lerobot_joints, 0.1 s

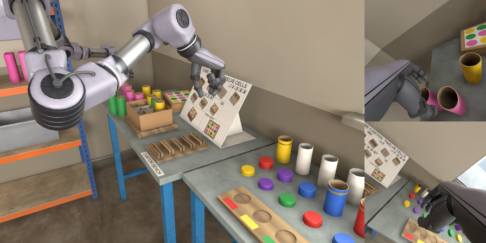R joints -6 49 132 34 -79 32, 438 -381 1133, 1 1 -100, 100 -1 1, 21, tips 15 29 124, 22 65 125, 5 65 125, -11 40 66, -27 37 60. L joints 14 41 59 32 -44 14, 485 663 929, 0 -1 -100, -87 -50 1, 65, tips 15 -7 124, 24 -87 126, 5 -87 126, -11 -40 66, -27 -38 59. Torso joints 618. Base. Camera 36 -1027 1374, 41 82 -40, 89 -46 -4
{"right_j1.pos": -6.1, "right_j2.pos": 49.1, "right_j3.pos": 132.4, "right_j4.pos": 34.0, "right_j5.pos": -79.2, "right_j6.pos": 31.7, "right_grip.pos": 22, "right_thumb_x.pos": 14.7, "right_thumb_y.pos": 28.9, "right_thumb_z.pos": 123.9, "right_index_x.pos": 22.1, "right_index_y.pos": 64.9, "right_index_z.pos": 125.4, "right_middle_x.pos": 5.0, "right_middle_y.pos": 64.6, "right_middle_z.pos": 124.8, "right_ring_x.pos": -11.3, "right_ring_y.pos": 39.9, "right_ring_z.pos": 66.0, "right_little_x.pos": -27.0, "right_little_y.pos": 37.5, "right_little_z.pos": 59.6, "left_j1.pos": 13.7, "left_j2.pos": 40.5, "left_j3.pos": 59.0, "left_j4.pos": 31.8, "left_j5.pos": -43.7, "left_j6.pos": 14.3, "left_grip.pos": 68, "left_thumb_x.pos": 14.8, "left_thumb_y.pos": -6.9, "left_thumb_z.pos": 124.3, "left_index_x.pos": 24.1, "left_index_y.pos": -87.0, "left_index_z.pos": 125.9, "left_middle_x.pos": 5.0, "left_middle_y.pos": -87.1, "left_middle_z.pos": 125.5, "left_ring_x.pos": -11.3, "left_ring_y.pos": -39.7, "left_ring_z.pos": 65.6, "left_little_x.pos": -27.1, "left_little_y.pos": -37.9, "left_little_z.pos": 59.3, "t1.pos": 618.3, "forward.pos": 0.0, "left.pos": 0.0, "turn_left.pos": 0.0}

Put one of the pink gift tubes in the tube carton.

{"right_j1.pos": -6.1, "right_j2.pos": 49.3, "right_j3.pos": 132.3, "right_j4.pos": 34.1, "right_j5.pos": -79.1, "right_j6.pos": 31.8, "right_grip.pos": 22, "right_thumb_x.pos": 14.7, "right_thumb_y.pos": 29.0, "right_thumb_z.pos": 123.9, "right_index_x.pos": 22.0, "right_index_y.pos": 64.7, "right_index_z.pos": 124.6, "right_middle_x.pos": 5.0, "right_middle_y.pos": 64.6, "right_middle_z.pos": 124.7, "right_ring_x.pos": -11.4, "right_ring_y.pos": 39.9, "right_ring_z.pos": 66.1, "right_little_x.pos": -27.2, "right_little_y.pos": 38.1, "right_little_z.pos": 59.1, "left_j1.pos": 18.4, "left_j2.pos": 41.1, "left_j3.pos": 50.2, "left_j4.pos": 35.8, "left_j5.pos": -40.9, "left_j6.pos": 6.5, "left_grip.pos": 68, "left_thumb_x.pos": 14.8, "left_thumb_y.pos": -6.6, "left_thumb_z.pos": 124.3, "left_index_x.pos": 23.7, "left_index_y.pos": -87.3, "left_index_z.pos": 125.9, "left_middle_x.pos": 5.0, "left_middle_y.pos": -87.3, "left_middle_z.pos": 125.6, "left_ring_x.pos": -11.5, "left_ring_y.pos": -39.7, "left_ring_z.pos": 65.3, "left_little_x.pos": -27.2, "left_little_y.pos": -37.6, "left_little_z.pos": 58.8, "t1.pos": 618.3, "forward.pos": 0.0, "left.pos": 0.0, "turn_left.pos": 0.0}
